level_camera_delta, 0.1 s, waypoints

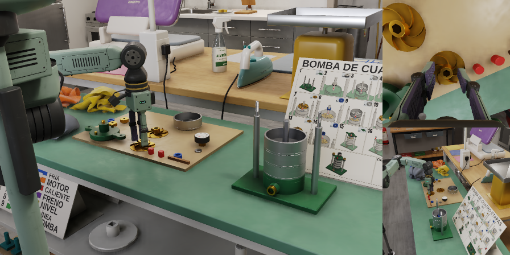R -167 456 1128, 0 100 0, 44 0 -90, 42. Base. Camera 495, -1 36 93, 100 4 0

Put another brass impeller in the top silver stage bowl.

R500500500 B501500500
